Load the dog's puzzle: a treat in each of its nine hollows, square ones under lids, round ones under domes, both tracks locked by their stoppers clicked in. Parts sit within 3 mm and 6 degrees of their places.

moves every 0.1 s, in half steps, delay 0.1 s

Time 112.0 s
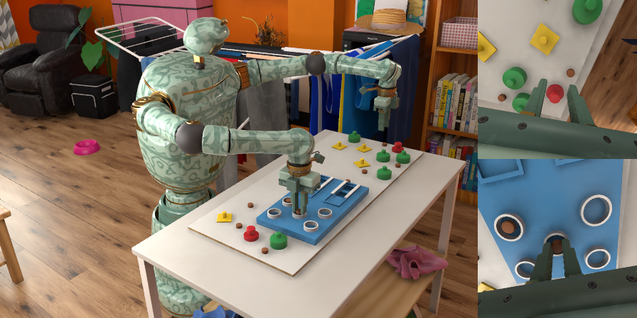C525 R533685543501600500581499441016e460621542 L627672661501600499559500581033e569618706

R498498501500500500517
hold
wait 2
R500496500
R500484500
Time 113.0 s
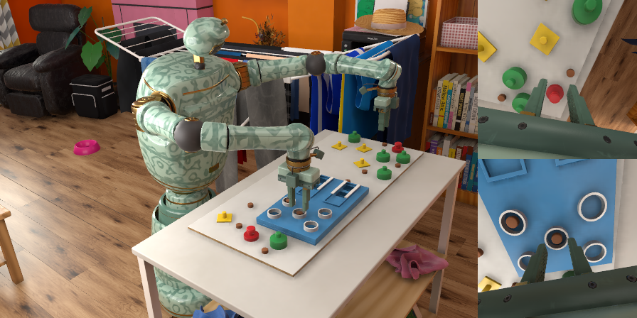C525 R532681541501600500581499441033e459618541 L627673661501600499559500581033e569618706

R440492427
R438496425
R440498424
R440504424
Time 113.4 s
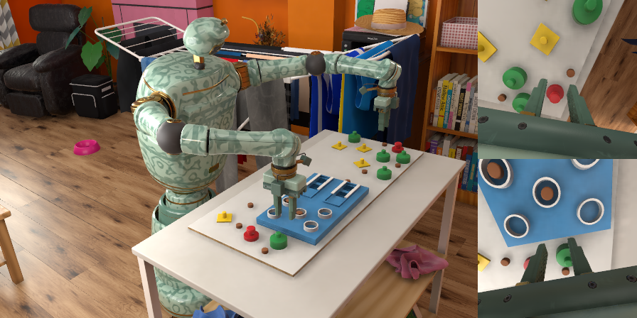C525 R520679526501600500581499441033e447617535 L627673661501600499559500581033e569618706

R442510427
R451514438
R463514454
R478508476
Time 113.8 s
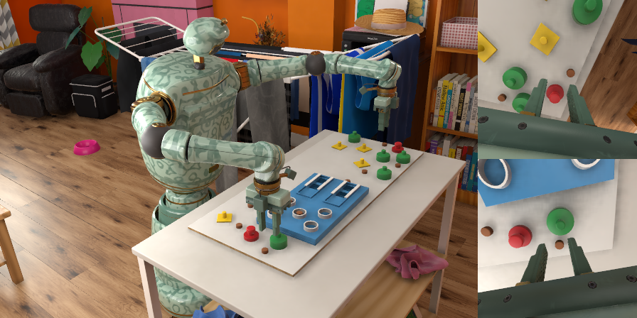C525 R508681511501600500581500441033e439618533 L627672661501600499559500581033e569618706

hold
hold
R500498500
R500502500
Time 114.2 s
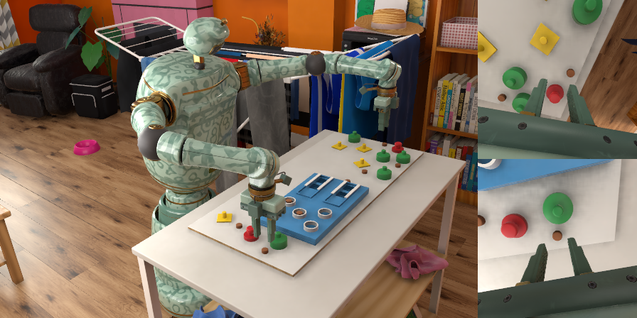C525 R505683508501600500581500441033e437619532 L627672661501600499559500581033e569618706

R501524502
R501546502
R499550503
R498538501
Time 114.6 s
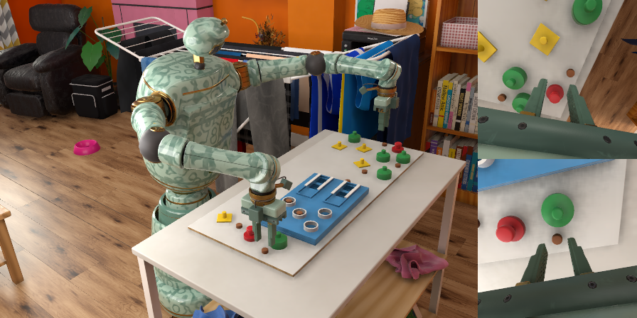C525 R506688508500600500581500441033e438621532 L627672661501600499559500581033e569618706

R498518501
hold
hold
hold
